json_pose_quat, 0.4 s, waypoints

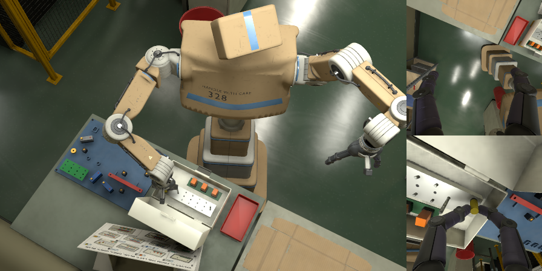R 368 -258 91, -10 -5 -99, 2 -100 5, 8, tips 0 -13 145, 0 12 146. L 378 375 516, 0 0 -100, 0 -100 0, 126, tips 0 75 146, 0 -74 147. Base. Camera 882 -37 1718, -43 -5 -90, -8 100 -1
{"right": {"position": [0.368, -0.258, 0.091], "rotation": [0.026, 0.998, 0.009, -0.049], "gripper": 0.008, "thumb": [0.000, -0.013, 0.145], "index": [0.000, 0.012, 0.146]}, "left": {"position": [0.378, 0.375, 0.516], "rotation": [0.001, 1.000, 0.000, -0.001], "gripper": 0.126, "thumb": [0.000, 0.075, 0.146], "index": [0.000, -0.074, 0.147]}, "base": [0.000, 0.000, 0.000]}

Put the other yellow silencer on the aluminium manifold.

{"right": {"position": [0.367, -0.259, 0.091], "rotation": [0.020, 0.989, -0.137, -0.055], "gripper": 0.000, "thumb": [0.000, 0.013, 0.130], "index": [0.000, -0.028, 0.118]}, "left": {"position": [0.378, 0.375, 0.517], "rotation": [0.001, 1.000, 0.000, 0.000]}}
